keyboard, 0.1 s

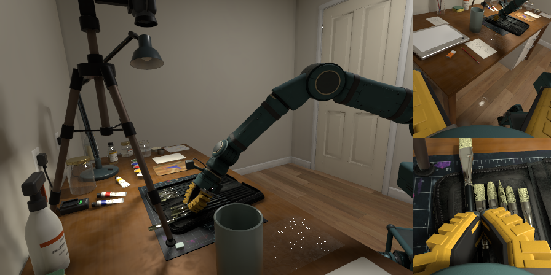R -67 342 596, -61 74 -29, -51 -8 86, 0. L 749 55 59, -86 30 42, 44 -2 90, 87. Camera 383, -1 21 98, 100 6 0

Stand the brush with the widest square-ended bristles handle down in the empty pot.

R> a4 f1 s2
